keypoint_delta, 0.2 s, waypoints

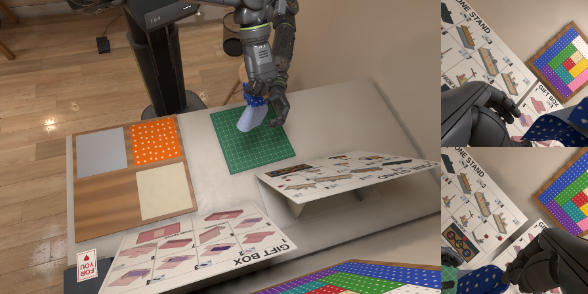R 122 441 349, 0 100 0, 39 0 -92, 0, tips 12 43 101, 17 32 101, 2 41 105, -10 38 102, -23 40 92. L 177 580 358, -70 0 -71, -71 -1 70, 31, tips 13 -18 104, 18 -61 105, 3 -61 105, -10 -62 102, -23 -64 92. Base. Camera 1633, 6 91 40, 100 -6 0

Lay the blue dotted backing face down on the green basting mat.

R500500500499500504502500495t508533473i497483488m502486492r500500500l500501500 L489499487503500498497500504t500500500i500500501m500499500r500499500l500500500
